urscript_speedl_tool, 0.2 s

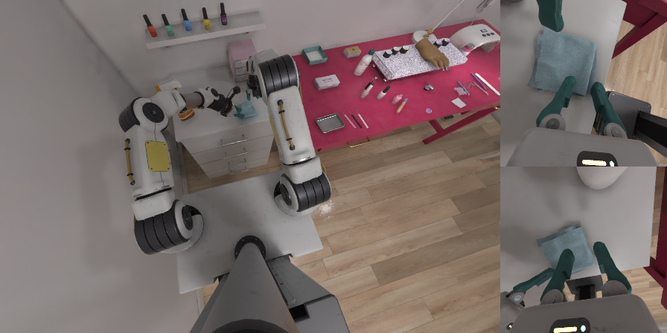R 16 651 627, -4 98 17, 97 0 26, 30. L -50 680 549, 60 77 22, 36 -1 -93, 23. Camera 722, 0 93 36, 100 0 0

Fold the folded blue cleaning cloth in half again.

speedl(in_tool([0.000, 0.000, 0.000, 0.00, 0.00, 0.00]), a=5) # right
rq_move(150) # right
speedl(in_tool([-0.011, 0.003, 0.006, -0.20, 0.00, 0.06]), a=5) # left
rq_move(175) # left
